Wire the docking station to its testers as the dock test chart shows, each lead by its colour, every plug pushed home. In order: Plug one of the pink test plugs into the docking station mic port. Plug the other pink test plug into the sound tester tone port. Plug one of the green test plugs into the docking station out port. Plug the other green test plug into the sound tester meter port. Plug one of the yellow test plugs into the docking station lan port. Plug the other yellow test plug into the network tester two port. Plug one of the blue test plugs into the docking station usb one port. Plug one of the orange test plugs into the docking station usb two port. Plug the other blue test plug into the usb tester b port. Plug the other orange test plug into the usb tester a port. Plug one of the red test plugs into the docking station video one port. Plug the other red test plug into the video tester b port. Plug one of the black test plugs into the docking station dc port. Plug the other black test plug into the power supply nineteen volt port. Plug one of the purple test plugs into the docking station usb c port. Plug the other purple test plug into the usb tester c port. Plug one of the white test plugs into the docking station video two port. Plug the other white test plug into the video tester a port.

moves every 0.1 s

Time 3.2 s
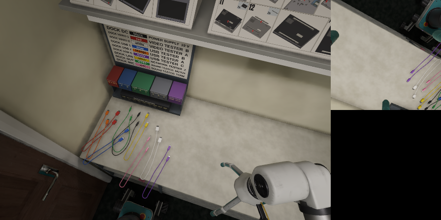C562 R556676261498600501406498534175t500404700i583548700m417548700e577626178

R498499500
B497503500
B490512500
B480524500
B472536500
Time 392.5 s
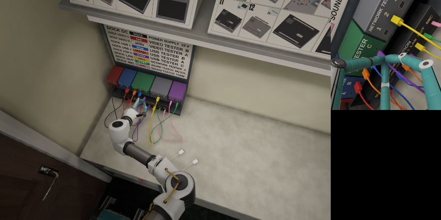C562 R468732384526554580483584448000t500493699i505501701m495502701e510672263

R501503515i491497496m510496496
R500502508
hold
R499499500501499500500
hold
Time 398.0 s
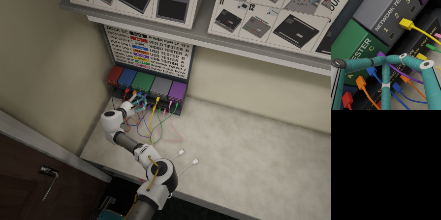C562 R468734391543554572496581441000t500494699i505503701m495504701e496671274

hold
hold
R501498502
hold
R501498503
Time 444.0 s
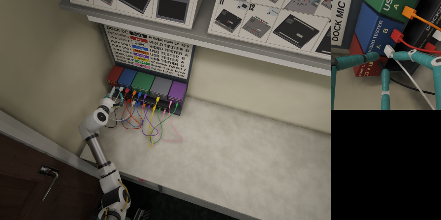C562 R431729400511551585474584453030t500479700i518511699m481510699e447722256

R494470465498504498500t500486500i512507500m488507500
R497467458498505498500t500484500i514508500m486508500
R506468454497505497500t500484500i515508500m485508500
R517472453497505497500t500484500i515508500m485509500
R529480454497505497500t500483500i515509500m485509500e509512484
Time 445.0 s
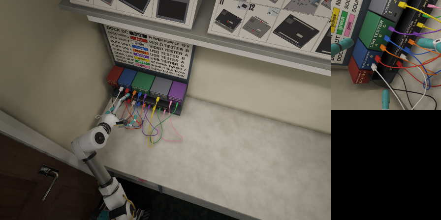C562 R451713364526555579473583451128t500429700i561535700m439535700e454732242

R550497462497506497500e522509480
R548498462497506497500e521508479
R545498464497505497500e522506480
R542497466497505497500e521505482
R534497471e518504485
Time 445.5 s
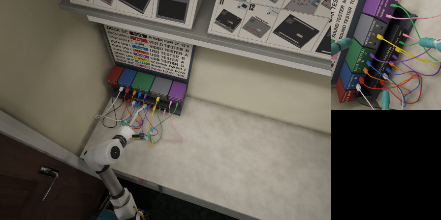C562 R473712347534557575473582449130t500428700i562535700m438535700e464736232

R526496476498503498500e514502488
R519497482498503498500
R514498486
R508499491
hold
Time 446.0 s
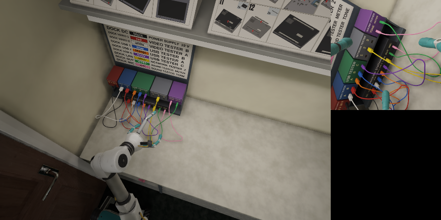C562 R483711339537558572473581448130t500428700i562535700m438535700e469736228

hold
hold
hold
hold
hold
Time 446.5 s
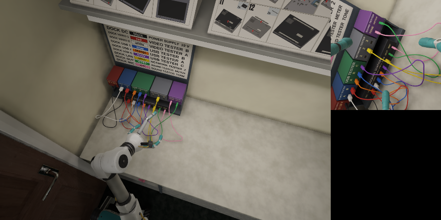C562 R483711339537558572473581448130t500428700i562535700m438535700e469736228

hold
hold
hold
hold
hold
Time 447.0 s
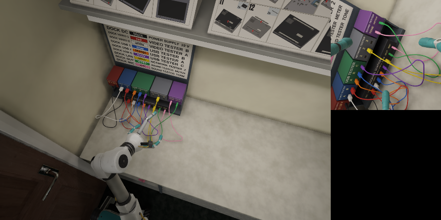C562 R483711339537558572473581448130t500428700i562535700m438535700e469736228

done
